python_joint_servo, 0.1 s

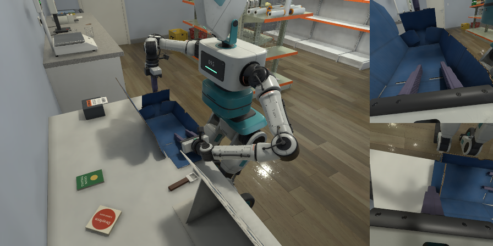R joints 92 53 -78 122 -82 100 -109, 371 -209 922, 1 0 -100, 2 100 0, 0. L joints 38 61 -74 110 144 -37 79, 340 46 797, -1 -96 -28, -100 1 0, 54. Torso joints 286. Base. Camera 748 871 1522, -38 -72 -58, -88 47 -1
right.servo_j([1.609, 0.931, -1.369, 2.133, -1.430, 1.753, -1.907])
right.gripper.move(0.000)
left.servo_j([0.656, 1.059, -1.291, 1.917, 2.516, -0.648, 1.378])
left.gripper.move(0.054)
torso.move(0.286)
base.move(0.000, 0.000, 0.000)

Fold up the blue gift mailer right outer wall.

right.servo_j([1.608, 0.925, -1.370, 2.125, -1.432, 1.753, -1.908])
right.gripper.move(0.040)
left.servo_j([0.672, 1.058, -1.323, 1.909, 2.469, -0.628, 1.408])
